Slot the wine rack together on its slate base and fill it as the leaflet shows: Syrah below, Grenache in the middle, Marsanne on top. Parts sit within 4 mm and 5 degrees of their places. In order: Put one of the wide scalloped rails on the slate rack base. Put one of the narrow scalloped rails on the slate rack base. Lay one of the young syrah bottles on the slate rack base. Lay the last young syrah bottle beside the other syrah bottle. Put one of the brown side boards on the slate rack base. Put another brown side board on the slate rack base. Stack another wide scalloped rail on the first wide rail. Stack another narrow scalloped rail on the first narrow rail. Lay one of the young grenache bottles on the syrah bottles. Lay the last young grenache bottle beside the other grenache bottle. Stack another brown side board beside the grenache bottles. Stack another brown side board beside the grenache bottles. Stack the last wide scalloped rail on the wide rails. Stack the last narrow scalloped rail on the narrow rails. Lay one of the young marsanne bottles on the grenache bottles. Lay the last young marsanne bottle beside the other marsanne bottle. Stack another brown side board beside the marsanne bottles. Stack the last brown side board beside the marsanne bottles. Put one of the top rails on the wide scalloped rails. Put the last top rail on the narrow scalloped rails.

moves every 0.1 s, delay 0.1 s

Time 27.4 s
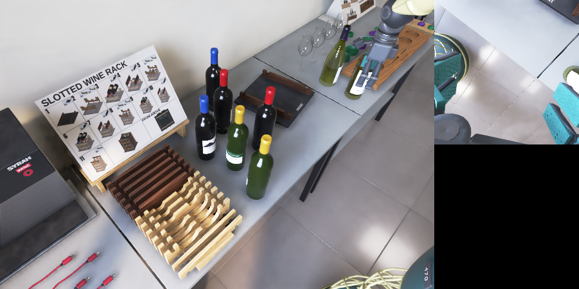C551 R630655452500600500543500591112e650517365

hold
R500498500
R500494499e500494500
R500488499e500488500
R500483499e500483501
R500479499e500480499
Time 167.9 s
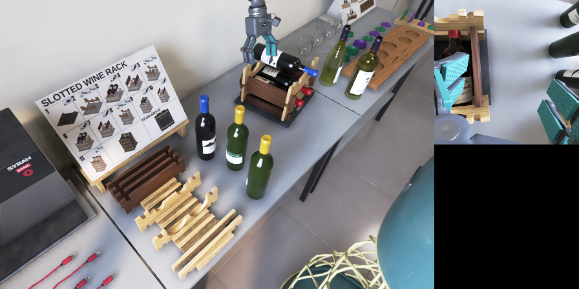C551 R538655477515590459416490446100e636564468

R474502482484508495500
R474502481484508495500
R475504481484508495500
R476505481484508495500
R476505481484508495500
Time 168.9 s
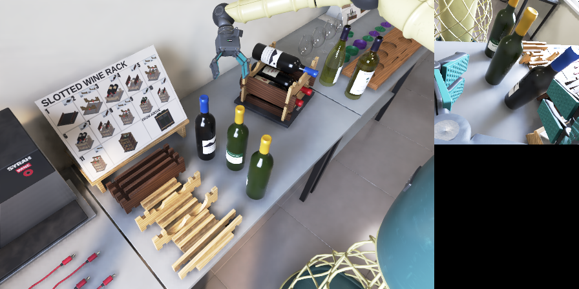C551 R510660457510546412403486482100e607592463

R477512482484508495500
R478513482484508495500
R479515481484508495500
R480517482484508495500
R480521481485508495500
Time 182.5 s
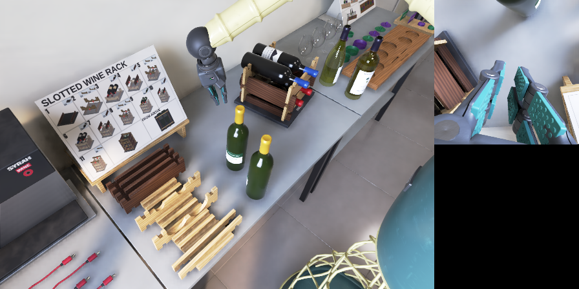C551 R498667435522597512403523496016e590555448

R464507463500517506500e472508483
R464507462499517506500e472508482
R465507462499517506500e473509482
R465509462500517506500e472510480
R465510462500517506500e473510479
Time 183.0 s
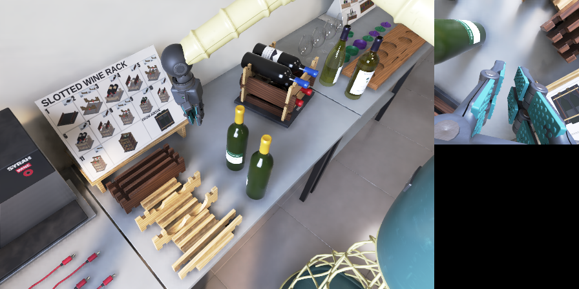C551 R478672414515599505405513528016e574560437

R464511462499517506500e472511477
R465512463499517506500e472512476
R465514464500517506500e473513475
R466515465500517506500e474515475
R466519465500516506500e475517474
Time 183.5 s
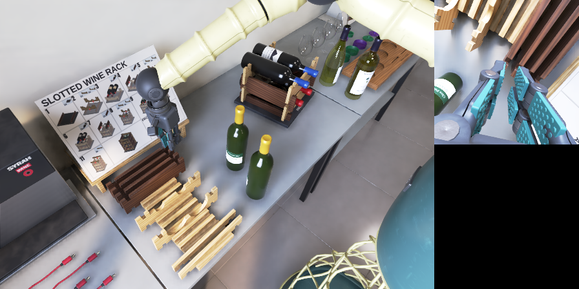C551 R459679394506600501419504558016e559567423

R468523467500514505500e476520473
R473528473500511504500
R479532480500507503500
R489531489500503502500
R496526497500501502500
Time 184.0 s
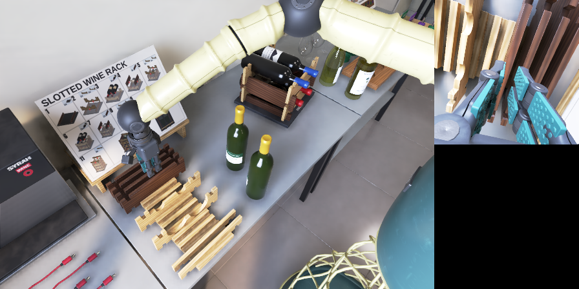C551 R446695380501600500430501572016e547580410

R500515501
hold
hold
hold
hold
hold
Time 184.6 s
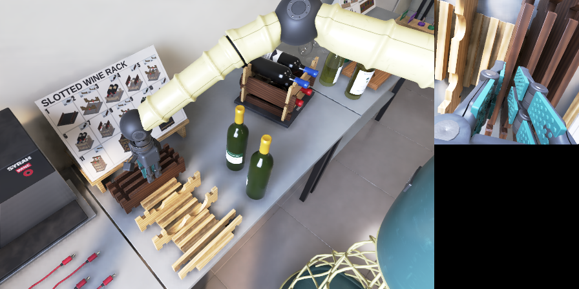C551 R446698380500600500430500572016e547582409

R501501501
hold
hold
hold
R500505500
R500511500e499510500
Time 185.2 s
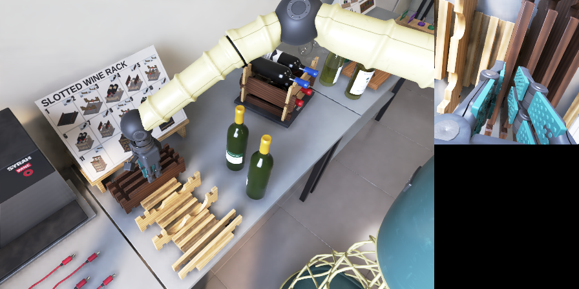C551 R446700381500600500430500572016e547583409

R500518500e498515499
R500521500e496517497
R500518499
R500511500
R500505500
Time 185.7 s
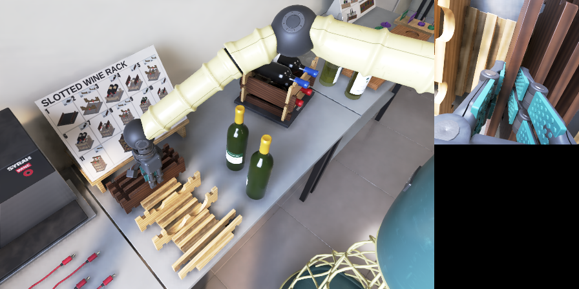C551 R446708381500600500430500572016e546590408

hold
hold
R500499500500500500484
hold
hold
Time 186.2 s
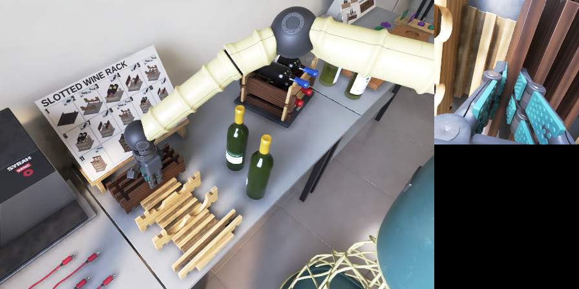C551 R446709381500600500430500572012e546590408

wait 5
R500499499
hold
hold
hold
R500488500
R500476500
R501464500e505476506
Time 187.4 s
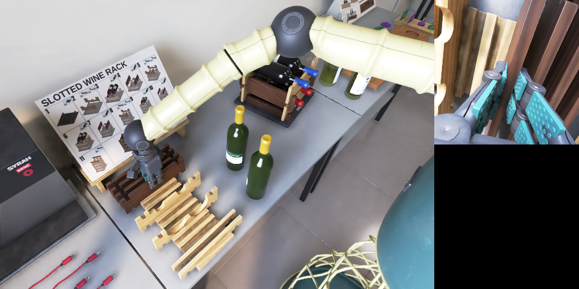C551 R446706380500600500430500572012e546586409

R503457502e509472510
R511455509500501499500e514466515
R520457517500502499500e520463521
R527462525500505500500e526464527
R532468530499508499500
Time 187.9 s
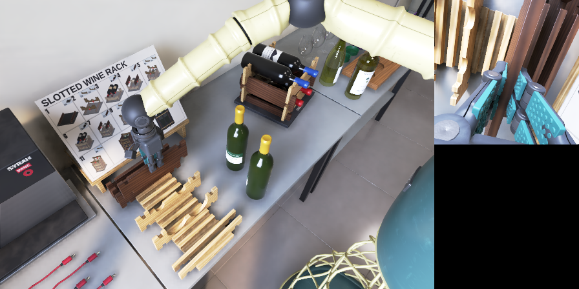C551 R452684386499600501432499574012e556567418

R535474533499512499500
R535478535500514499500e533472527
R536479536500515499500e534476527
R536481537500516499500
R534482539500515499500
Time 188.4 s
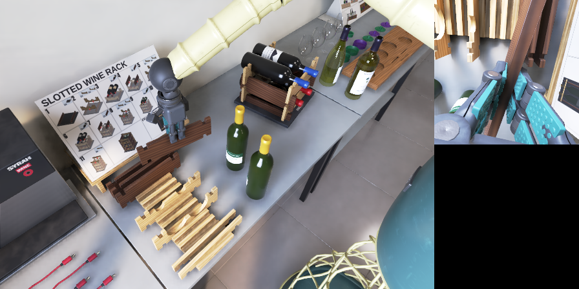C551 R471670404499600500452499588012e574551433

R533482538500515499500e534480520
R534483538500516499500e537482521
R535483539500516500500e537482519
R535483540500515500500e537483517
R534483540500515499500e536485515
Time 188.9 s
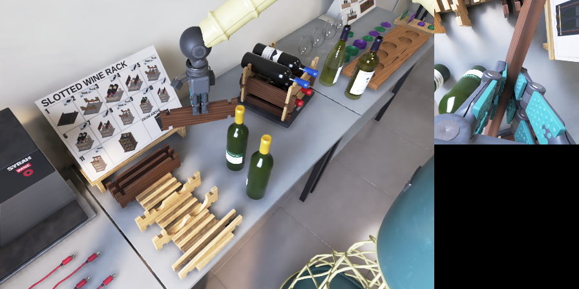C551 R489661426499600500480500598012e594541444

R534484539500515499500e536486514
R535484538500515499500e537486512
R535484539500515500500e537487511
R535485539500515500500e537488510
R535486538500516499500e536490509
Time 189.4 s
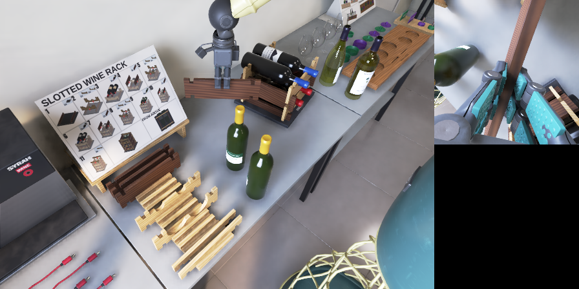C551 R509652447499600500509500600012e615533451

R536487537500515499500e536491508
R537487536500515499500e536492507
R538489536500515500500e536494507
R539491535501515500500e537495506
R540493533500515499500
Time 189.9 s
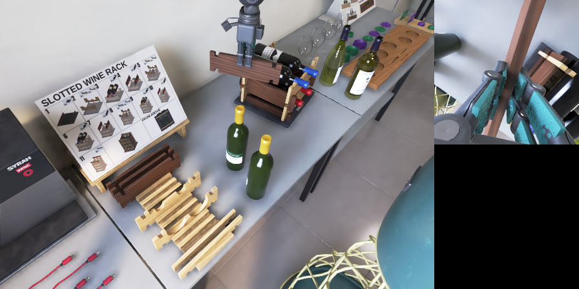C551 R529646468499600500538500593012e636530455

R542498531500514499500
R542505528500513499500e534501505
R537516521500509500500e527507507
R529525515501506500500e517509506
R515527508e505511506
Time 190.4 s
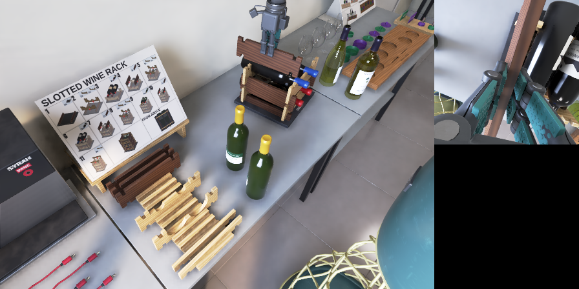C551 R551650483499600500558501582012e652532458

R505523501
R500512498
hold
R500498499500500500500
hold
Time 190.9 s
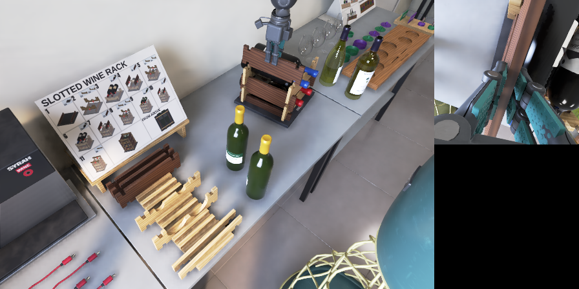C551 R554658485500600501559500581012e651534460

R499500500
R499502499
R500503498501500499500
R500504498
R500505499501500499500
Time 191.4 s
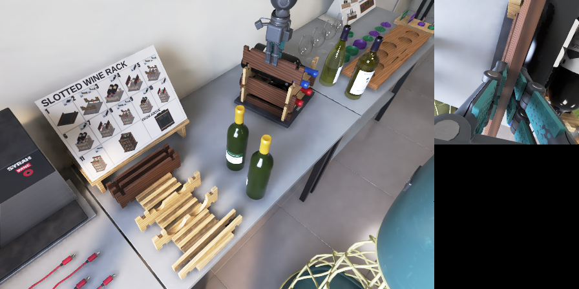C551 R554660485501600501559499581012e649534460

R500505500
R500505499
R500504499
R500504499
R500504499
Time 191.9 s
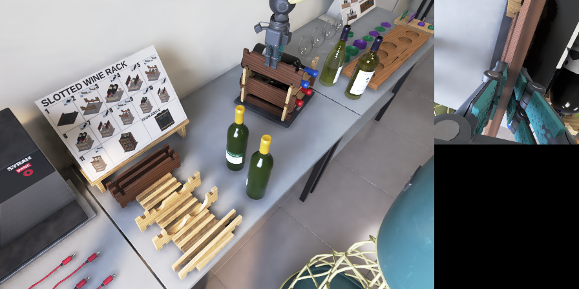C551 R554663485501600502559498581012e648535460

R500505499
R500505499
R500504499
R500504499
R500504499
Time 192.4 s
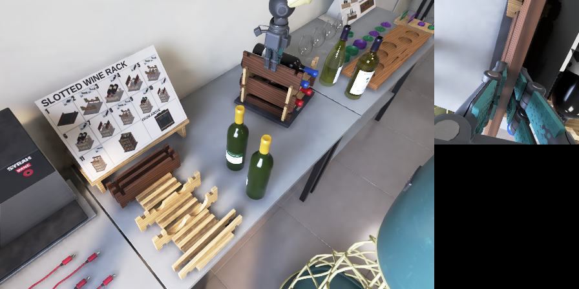C551 R554666485501600502559498581012e647536460

R500505499
R500504499
R500502499
Re502504502
R500500499
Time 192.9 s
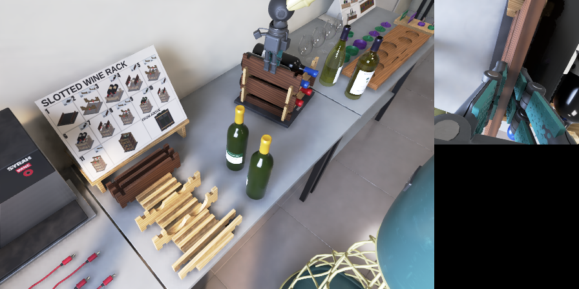C551 R554668485501600502559498581012e646538461

hold
R500501499500500500515
R500501499500500500510
hold
hold
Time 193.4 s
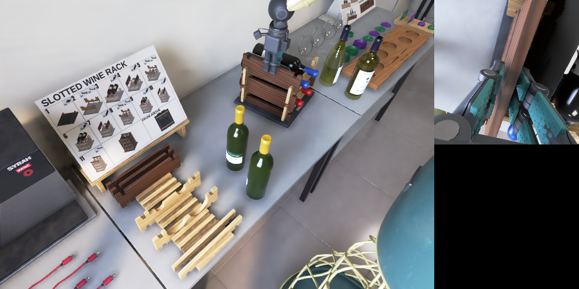C551 R554668484501600502559498581027e646538461

R500499500
hold
hold
hold
R500498499
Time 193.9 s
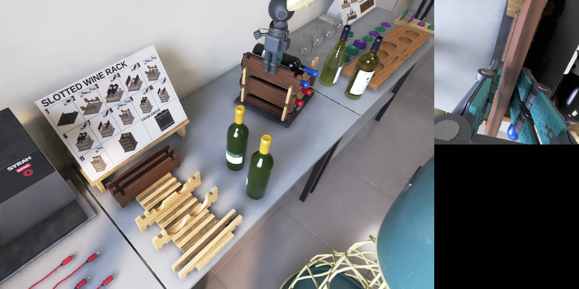C551 R554668485501600502559498581022e646538461

R499487500
R498474499500500500494
R494464494500499500500
R487461488500498500500e503484492
R475469478500494500500e490487492
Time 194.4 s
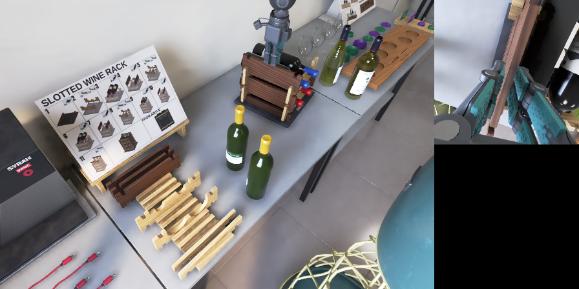C551 R551654482501600502558498582016e649531458

R465481470500490499500e476491492
R460491466500488499500e468496493
R458498464499486500500e465500494
R459503463499485500500e463503494
R459505464500485500500e462505494
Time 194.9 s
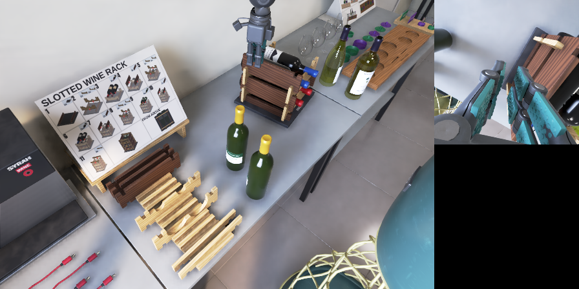C551 R530649464501600502537498593016e631529454

R459507465500485501500e462507493
R460509465499486501500e463508492
R461511465499486500500e462511492
R461512465500485500500e462513491
R460513466500485501500e462514490
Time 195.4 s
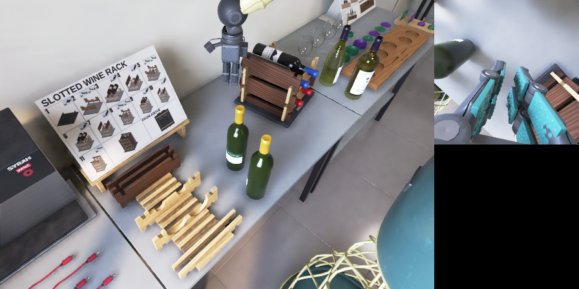C551 R510654446501600501512499599016e614533450

R461514465500485501500e462515489
R461514465500485501500e462517488
R460516466499486501500e462519486
R460516466499486501500e462520484
R461516466500485501500e463521483
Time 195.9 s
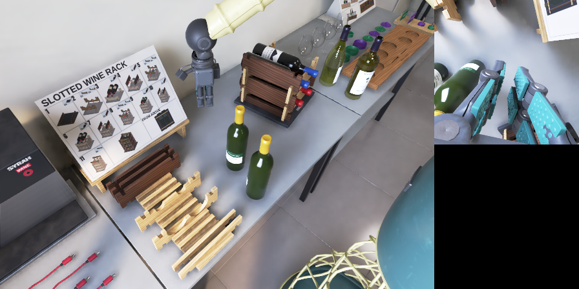C551 R485663425501600501481500598016e587544441

R462516466500485501500e464522482
R462516466500485501500e464522480
R462517467500486500500e465525479
R462518466500486500500e466528478
R462520467500485501500
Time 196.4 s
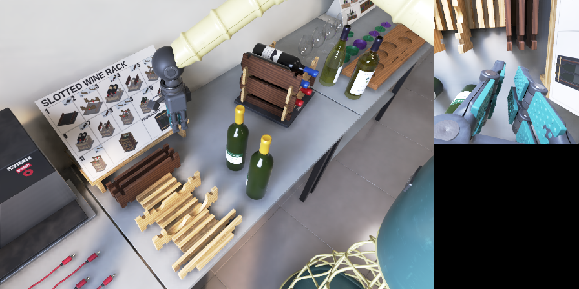C551 R464672406501600500454500589016e567558429

R462520467500485501500
R463523468500486501500
R465526470500487501500e471535472
R470531475500490501500e477536475
R477534481500493501500e480535477
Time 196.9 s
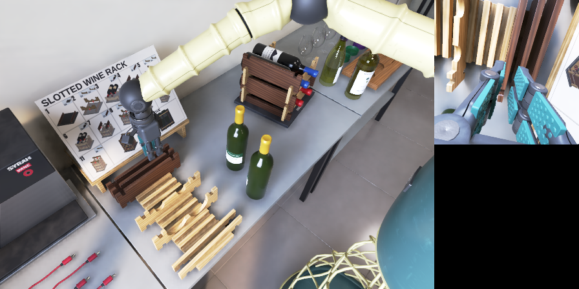C551 R445686389501600499433501574016e550577413

R486533489e487530484
R495529496501499502500e494520493
R500518500
hold
hold
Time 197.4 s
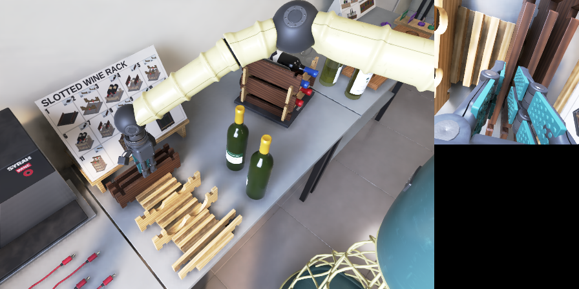C551 R441699385500600500431500572016e546587408

R500499500500500500500
hold
hold
R499504501
R498510501
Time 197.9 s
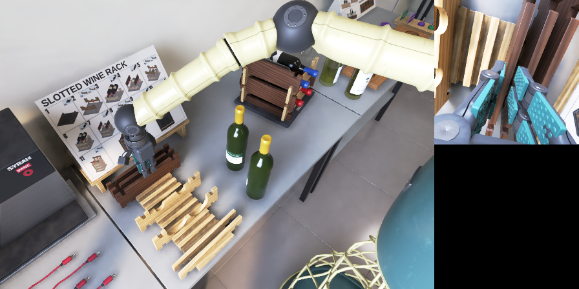C551 R441699386500600500431500572016e546587408

R499517500
R500521500
R501519500
R500513500
R500506500
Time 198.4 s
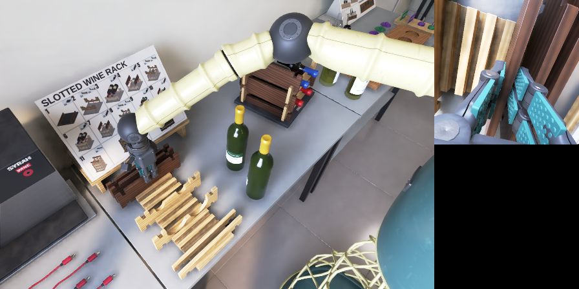C551 R441708386500600500431500572016e545594406

hold
hold
R500499500500500500484
hold
R500500500
hold
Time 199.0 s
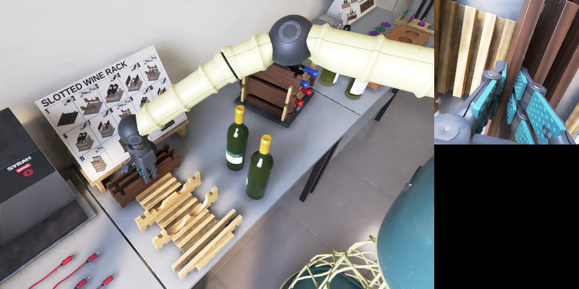C551 R441709386500600500431500572012e545594406

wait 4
R500501500
hold
hold
R501490500e503495506
R501478500
R500466500
R500458501
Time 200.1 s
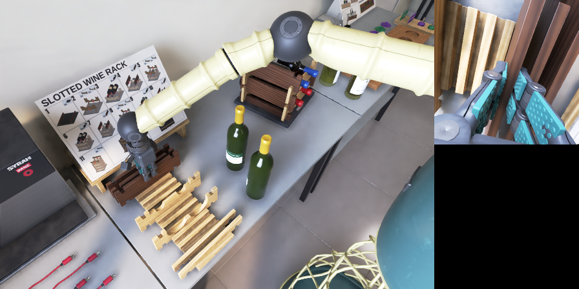C551 R441703386500600500431500572012e546588408

R506453506500501500500
R513453513500503500500e518464521
R521456520499505500500
R528462526499507499500
R531466529500508499500
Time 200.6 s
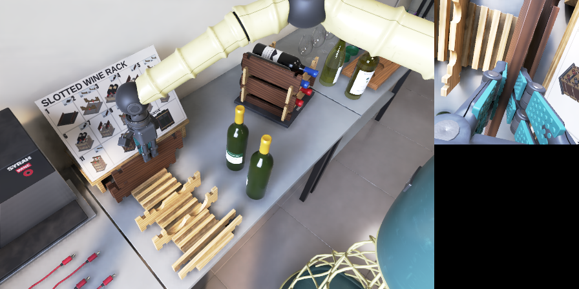C551 R448679393499600500435499576012e556568419

R532470530500510499500e530470527
R533473533499511499500e533474528
R535476535499511499500e534475526
R536478536500511499500e535476524
R537480535500511499500e536478523
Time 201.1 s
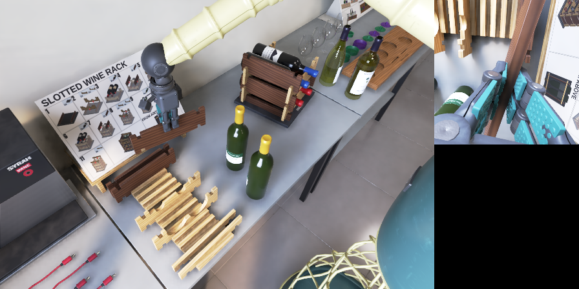C551 R466664410499600500451500587012e574552434

R537481535500511499500e536480522
R537482536500511499500e537481520
R537483536500511499500e537482518
R537485536500511499500e538485518
R537486536500511500500
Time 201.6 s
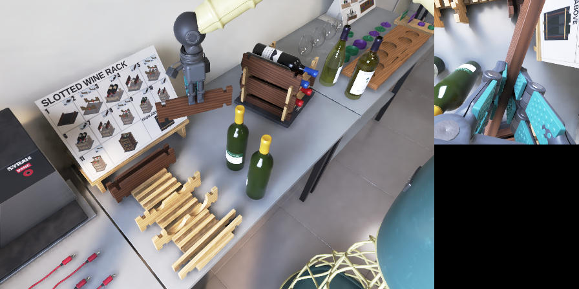C551 R486654430500600500470500595012e595542445

R537486537500511500500
R538487537500510499500e538490514
R538488536500510499500e538492514
R537489536500511499500e538492512
R537489535500511499500e537493510
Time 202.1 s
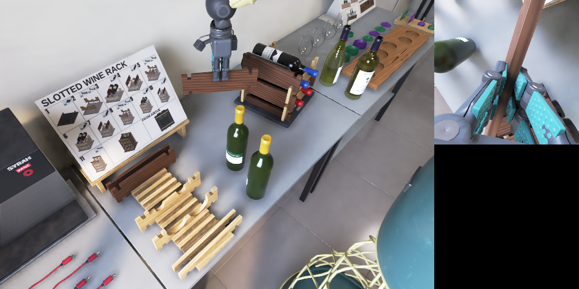C551 R507647451499600500490500599012e617535453

R537490536500511500500e537494509
R537490536500511500500e538495509
R538491536500511499500e537497508
R538492536500510499500e536498506
R538492537500510499500e535500506
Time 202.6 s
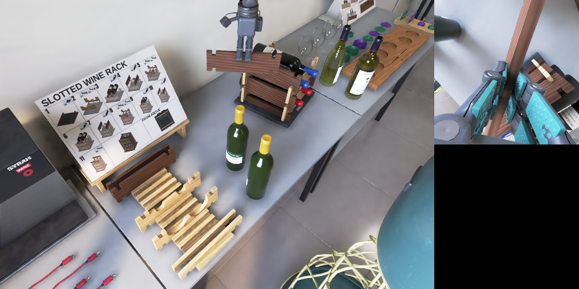C551 R528642471500600500511500599012e638534458

R538493537501511500500e534500505
R537494537501511500500e533501504
R537494537500511499500e531503504
R537495536500511499500e530504503
R538497536501510500500e529504502
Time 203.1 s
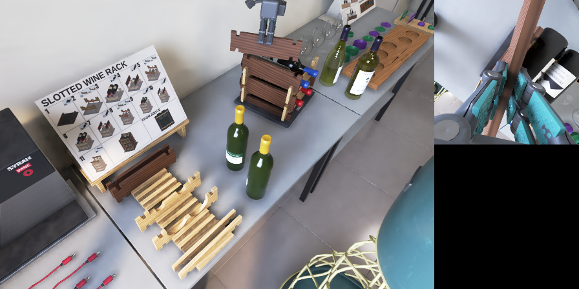C551 R547639490500600500529500596012e653535460

R538498536501510500500e528505502
R538500536500511499500e525507503
R538503536500511499500e523509503
R537507536500510500500e521509502
R534511535501509500500e518512503
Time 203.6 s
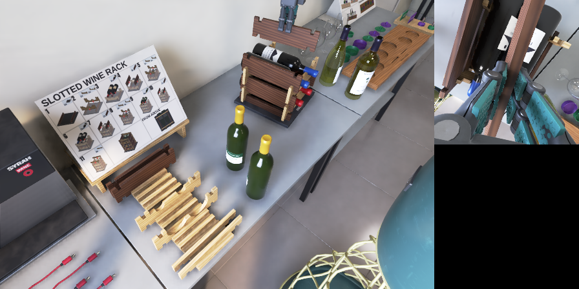C551 R570640513500600499550501587012e671540462

R532517532501507500500
R525526524501505499500
R516531516501503499500
R507530507
R503524501e499513505
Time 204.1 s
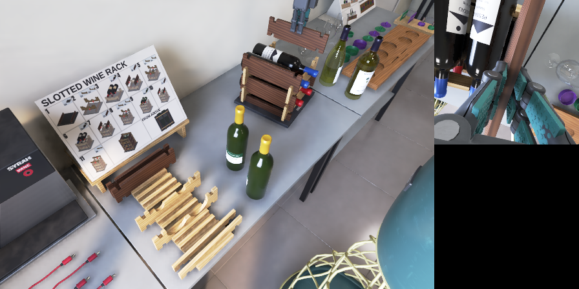C551 R584653527500600500559500581012e674547465

R501512498e501508503
R500502498500500501500
R499498499
hold
hold
